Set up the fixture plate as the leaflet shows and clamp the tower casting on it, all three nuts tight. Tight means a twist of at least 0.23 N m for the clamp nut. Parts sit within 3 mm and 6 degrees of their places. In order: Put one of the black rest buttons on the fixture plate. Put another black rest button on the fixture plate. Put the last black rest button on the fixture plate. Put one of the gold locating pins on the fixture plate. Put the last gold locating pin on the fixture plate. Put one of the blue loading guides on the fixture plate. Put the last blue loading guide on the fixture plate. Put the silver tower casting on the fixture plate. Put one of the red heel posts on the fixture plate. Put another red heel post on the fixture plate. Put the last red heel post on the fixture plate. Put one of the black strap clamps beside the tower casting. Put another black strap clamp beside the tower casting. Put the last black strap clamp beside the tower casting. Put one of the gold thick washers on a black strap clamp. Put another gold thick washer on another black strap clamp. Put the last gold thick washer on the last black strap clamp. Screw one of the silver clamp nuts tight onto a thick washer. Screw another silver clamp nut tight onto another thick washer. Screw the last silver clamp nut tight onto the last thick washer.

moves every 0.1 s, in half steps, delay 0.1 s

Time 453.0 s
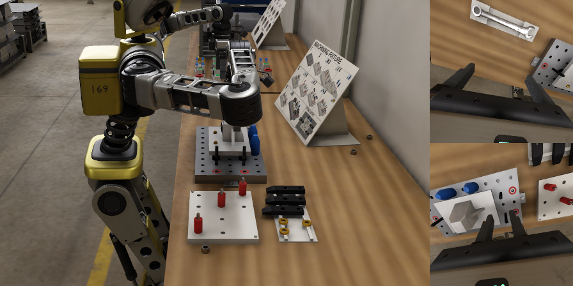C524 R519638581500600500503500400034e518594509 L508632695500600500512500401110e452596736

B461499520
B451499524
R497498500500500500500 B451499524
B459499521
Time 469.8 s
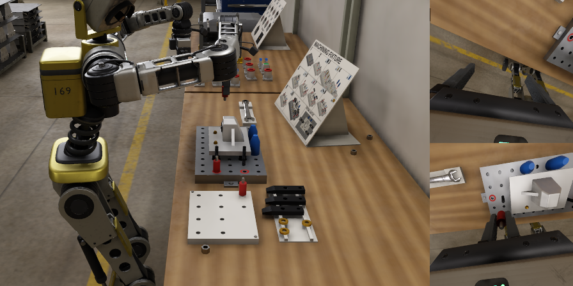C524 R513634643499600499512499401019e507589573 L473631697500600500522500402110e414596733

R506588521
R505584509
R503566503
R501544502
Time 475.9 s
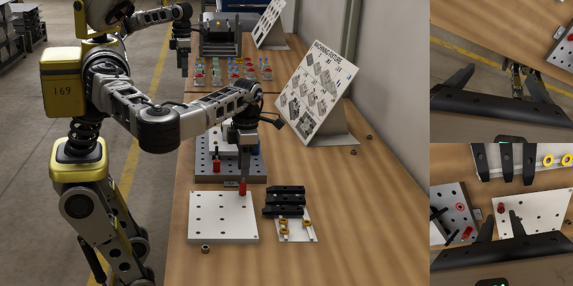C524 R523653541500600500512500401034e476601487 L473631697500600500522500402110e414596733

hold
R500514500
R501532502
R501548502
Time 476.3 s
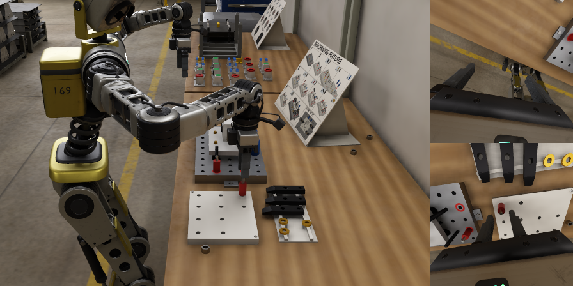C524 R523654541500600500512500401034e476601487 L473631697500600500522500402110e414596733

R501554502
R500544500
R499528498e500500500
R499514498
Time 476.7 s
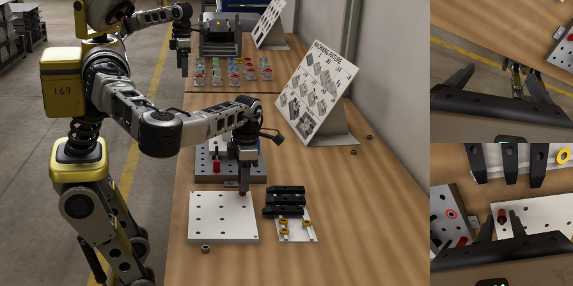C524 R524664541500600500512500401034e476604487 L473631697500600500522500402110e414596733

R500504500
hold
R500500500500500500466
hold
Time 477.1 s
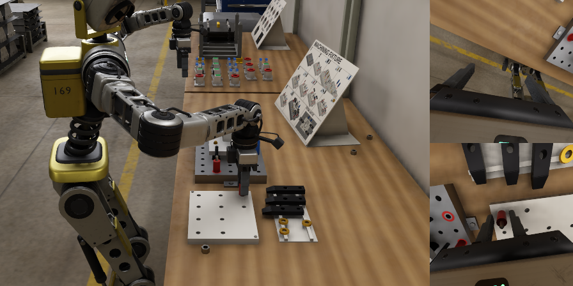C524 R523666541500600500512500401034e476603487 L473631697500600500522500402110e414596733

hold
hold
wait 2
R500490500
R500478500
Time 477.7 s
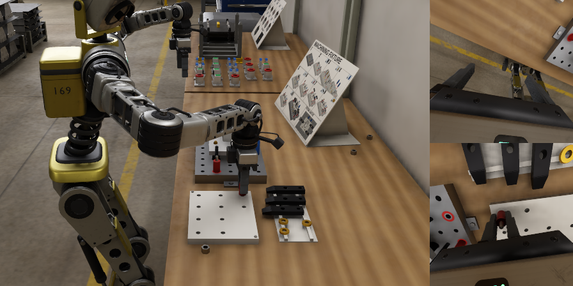C524 R523666541500600500512500401019e476603487 L473631697500600500522500402110e414596733

R501466502
R501460507
R503452529
R505448555
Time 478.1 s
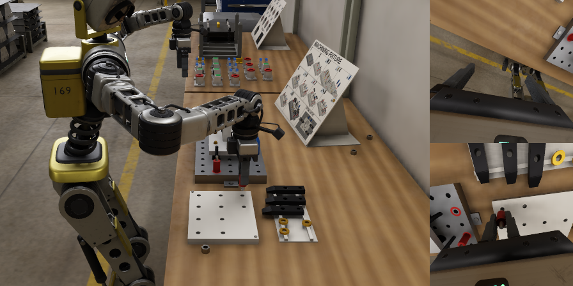C524 R524659542500600500512500401019e476602487 L473631697500600500522500402110e414596733

R507462582
R509484598e569500560
R509504598e564500561
R508516586
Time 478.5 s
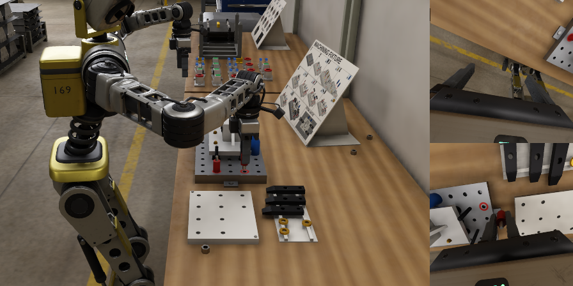C524 R525652560500600500512500401019e488602496 L473631697500600500522500402110e414596733

R504526553
R502526522
R498522504
R498512501
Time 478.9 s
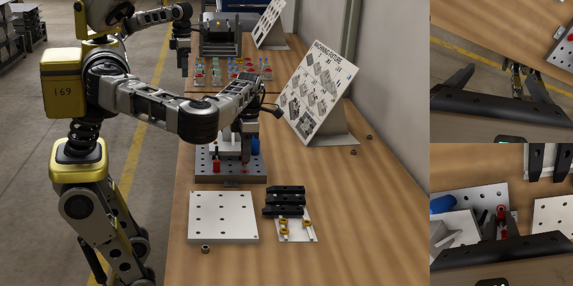C524 R526658570500600500512500401019e495603505 L473631697500600500522500402110e414597733

hold
hold
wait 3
R502504499
R502510499
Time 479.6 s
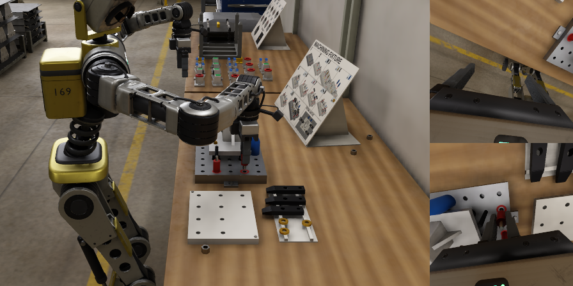C524 R526659570500600500512500401019e495604505 L473631697500600500522500402110e414597733

R500512500
R500510500
R500508500
R500510500
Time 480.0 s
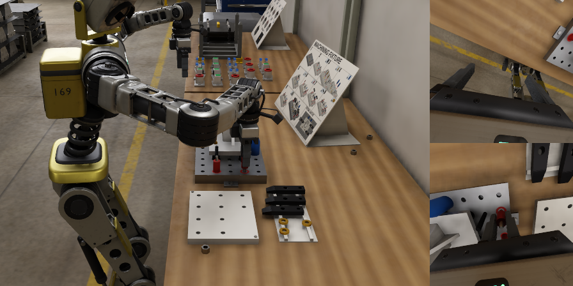C524 R526661570500600500512500401019e495605505 L473631697500600500522500402110e414597733

R500512500
R500514500
R500510500
R500506500
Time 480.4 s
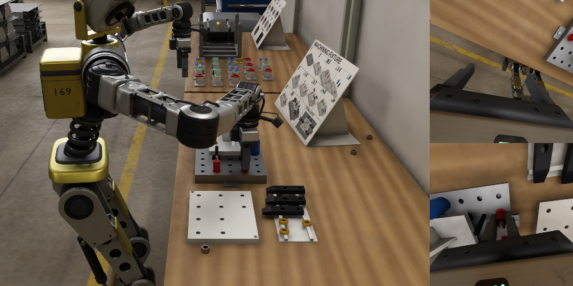C524 R526664570500600500512500401019e495606505 L473631697500600500522500402110e414597733

hold
R500502500
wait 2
R500502500500500500514
R500502500500500500509
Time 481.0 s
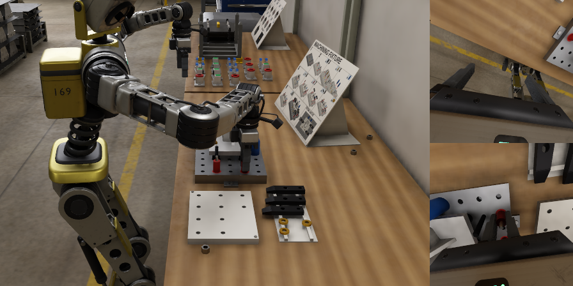C524 R526664570500600500512500401020e495606505 L473631697500600500522500402110e414597733

hold
hold
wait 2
R500484500
R500466500
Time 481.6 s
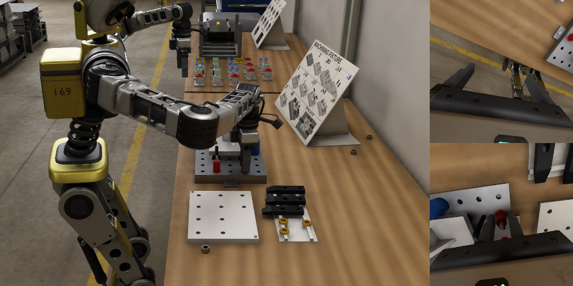C524 R526665570500600500512500401028e495606505 L473631697500600500522500402110e414597733

R502448499
R505440493
R521446472500502500500
R538462449500504500506
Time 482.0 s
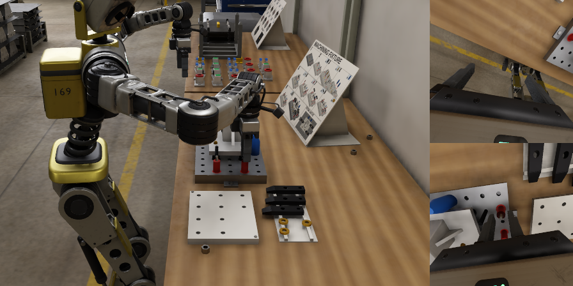C524 R527655569500600500512500401028e495603504 L473631697500600500522500402110e414597733

R552480427500506500500
R559492417500506500500e481488477
R564500413500508500500 Le500496500
R565504415500508500500
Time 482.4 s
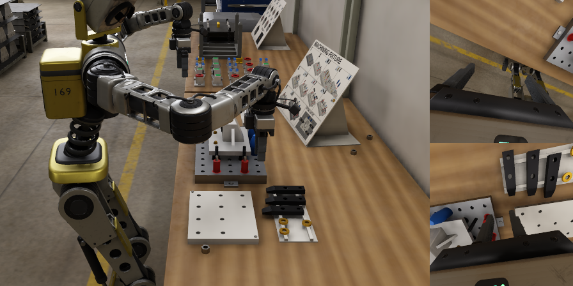C524 R537649555500600500509500400034e491600500 L473632697500600500522500402110e414597733

R560520421500506500500
R552538430499506498500
R535552451
R520556474
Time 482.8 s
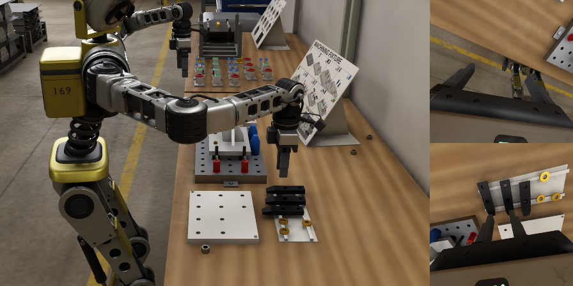C524 R549653539500600501503501400034e490600498 L473632697500600500522500402110e414596733

R507548489
R502534499
R500520500
R500512500
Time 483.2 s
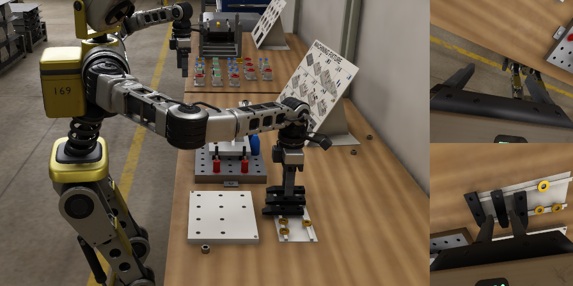C524 R552663535500600500503500400034e490604498 L473631697500600500522500402110e414596733

hold
hold
hold
R501514502
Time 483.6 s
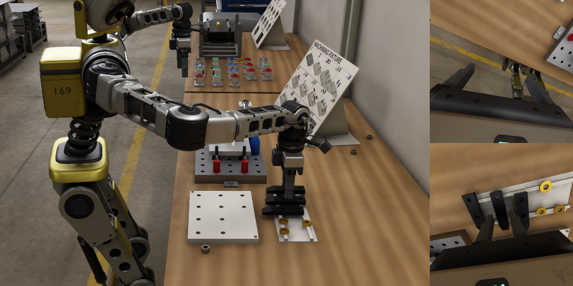C524 R552665535500600500503500400034e490604498 L473631697500600500522500402110e414596733

R501526502
R500530500
R500524500
R498514501
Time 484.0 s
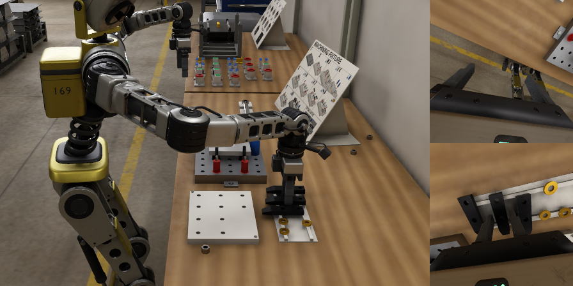C524 R552670535500600500503500400034e490606499 L473631697500600500522500402110e414596733

hold
hold
R500500500500500500466
hold
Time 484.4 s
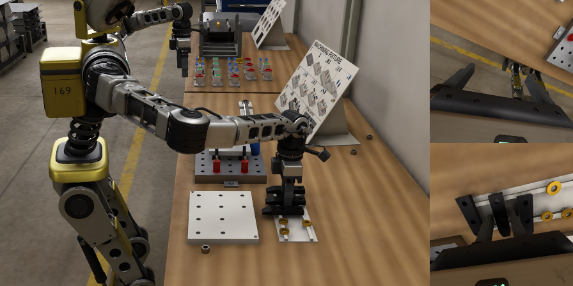C524 R552671535500600500503500400033e490607499 L473631697500600500522500402110e414596733

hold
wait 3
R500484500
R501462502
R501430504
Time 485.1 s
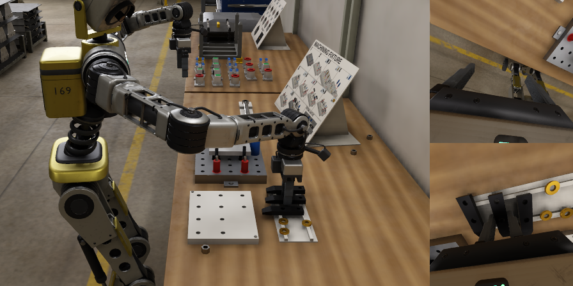C524 R552669535500600500503500400026e490606499 L473631697500600500522500402110e414596733

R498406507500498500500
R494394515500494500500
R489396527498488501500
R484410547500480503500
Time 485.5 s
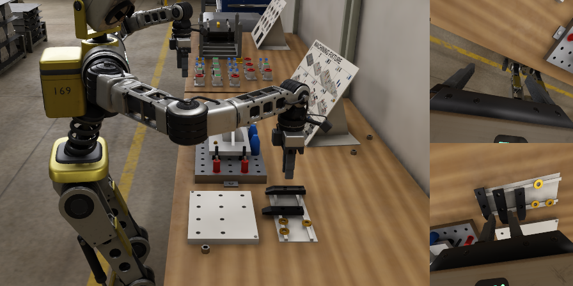C524 R551649538501600500506500400026e490601498 L473631697500600500522500402110e414596733

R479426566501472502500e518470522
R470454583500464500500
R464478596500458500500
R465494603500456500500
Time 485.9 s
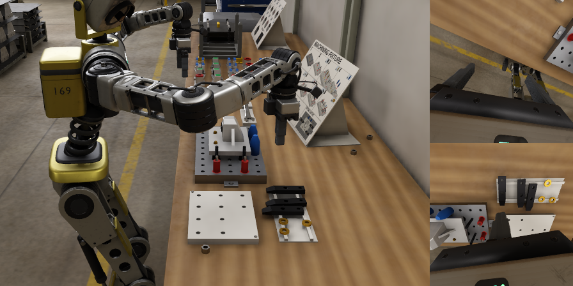C524 R546635553500600500529500404000e494595503 L473631697500600500522500402110e414596733

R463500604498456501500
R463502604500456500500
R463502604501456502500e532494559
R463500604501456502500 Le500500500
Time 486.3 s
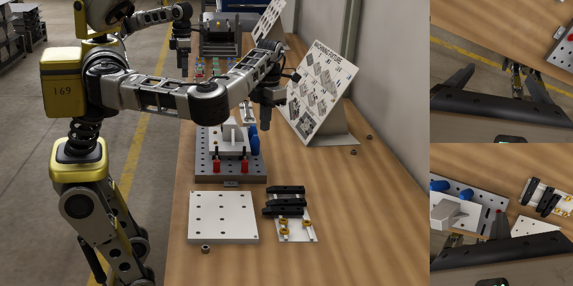C524 R538635575500600500558500419000e501596513 L473631697500600500522500402110e414596733

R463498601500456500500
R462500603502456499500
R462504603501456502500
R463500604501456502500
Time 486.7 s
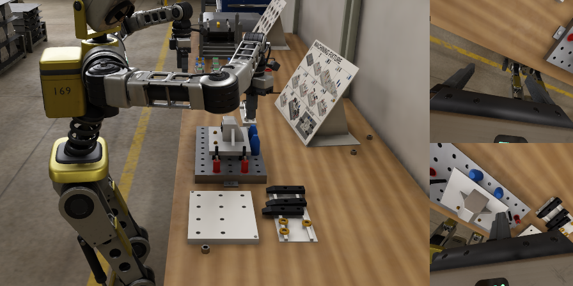C524 R530635597500600500581500442000e507594527 L473631697500600500522500402110e414596733

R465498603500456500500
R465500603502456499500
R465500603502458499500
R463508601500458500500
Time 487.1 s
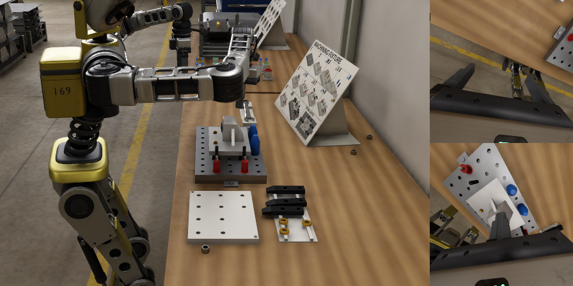C524 R522635619500600500596500472000e511594547 L473631697500600500522500402110e414596733

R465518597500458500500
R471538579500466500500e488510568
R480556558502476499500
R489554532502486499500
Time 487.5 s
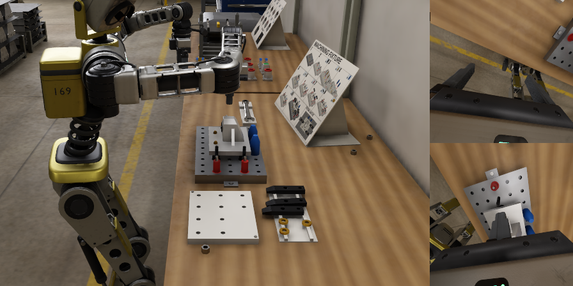C524 R515641638500600499600500499000e509595566 L473632697500600500522500402110e414597733

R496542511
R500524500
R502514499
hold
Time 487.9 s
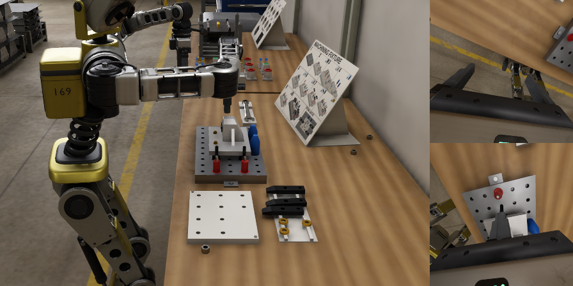C524 R514649641500600500600500503000e508599569 L473631697500600500522500402110e414597733

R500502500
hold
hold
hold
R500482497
